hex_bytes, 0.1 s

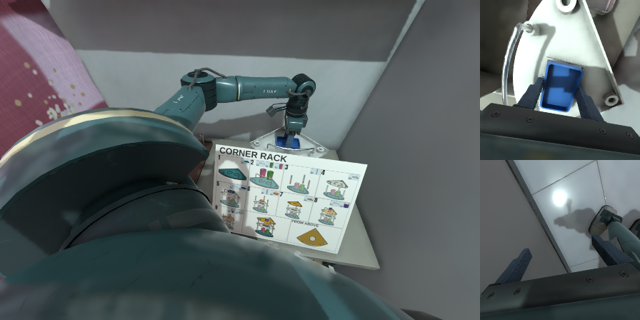R 236 941 -374, 3 100 -1, -94 3 34, 110. L 186 406 497, 0 100 0, 15 0 99, 59. Base. Head 52 46. Camera 1384, 0 72 70, 100 0 0

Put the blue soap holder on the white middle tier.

8008008008008008000008008008008008008005C7800800800800800
